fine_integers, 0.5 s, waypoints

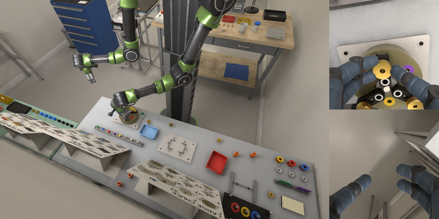R 276 -579 962, -1 0 -100, 64 77 0, 34, tips 0 -26 146, 12 25 147, -12 25 146. L 428 -156 943, 0 0 -100, -9 -100 0, 16, tips 0 17 144, 12 -16 146, -12 -17 146. Base. Camera 762 405 1808, -48 -32 -81, -50 86 -4
27602,-57894,96233,-10643,-29479,-19,3376,0,-2605,14559,1152,2489,14654,-1151,2474,14625,42797,-15643,94256,31385,-1371,35,1622,0,1676,14422,1152,-1620,14608,-1151,-1692,14642,0,0,0

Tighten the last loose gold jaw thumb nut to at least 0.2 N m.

27594,-57885,96246,-10644,-29479,-16,3424,0,-2656,14554,1151,2464,14646,-1152,2410,14613,42717,-15620,94289,31146,-4166,21,154,0,591,13939,1152,-762,14280,-1151,-725,14290,-5,11,1
